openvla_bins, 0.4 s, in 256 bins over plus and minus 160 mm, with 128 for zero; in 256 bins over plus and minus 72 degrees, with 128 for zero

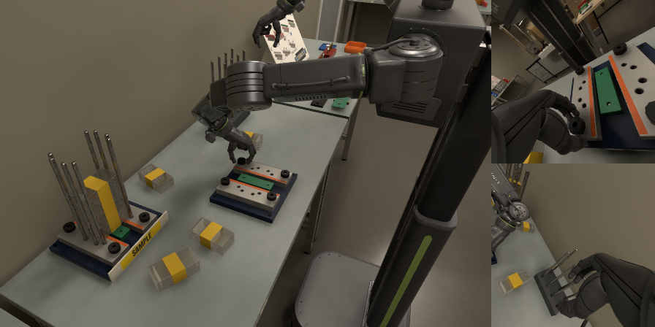R 72 -400 1107, -1 79 61, -100 -2 1, 38, tips 13 14 104, 20 65 106, 5 65 105, -8 34 55, -18 32 50. L -14 -11 1060, 0 79 61, -100 5 -6, 30, tips 12 -18 104, 21 -60 105, 5 -61 106, -8 -35 48, -18 -34 43. Base. Camera 691, 1 -79 -61

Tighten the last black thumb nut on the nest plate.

128 128 128 128 128 128 120 128 128 128 128 128 128 128 128 128 128 128 128 128 128 128 128 128 128 128 128 128 121 128 128 128 128 128 128 128 128 128 128 129 131 128 127 130 128 128 128
